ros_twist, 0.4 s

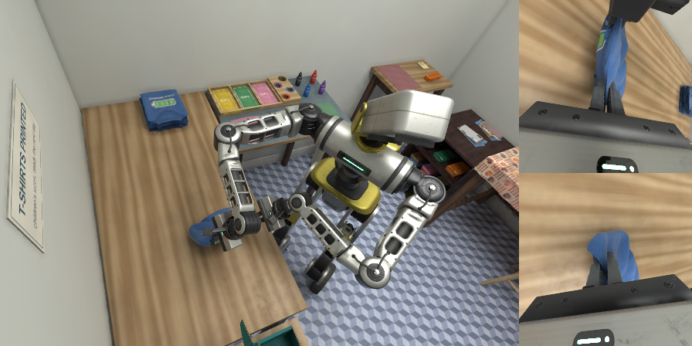R 512 -223 101, 15 -48 -86, -35 -84 41, 8. L 387 -172 99, 47 -54 -70, -35 -84 41, 7. Base. Camera 844 75 1028, -55 -30 -78, -63 77 15

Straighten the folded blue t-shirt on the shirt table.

right_twist: {linear: {x: 0.020, y: 0.051, z: -0.054}, angular: {x: -0.11, y: 0.04, z: 0.00}}
right_gripper: {position: 0.005}
left_twist: {linear: {x: 0.022, y: 0.054, z: -0.054}, angular: {x: -0.11, y: 0.04, z: 0.00}}
left_gripper: {position: 0.006}
cmd_vel: {linear: {x: 0.000, y: 0.000}, angular: {z: 0.000}}
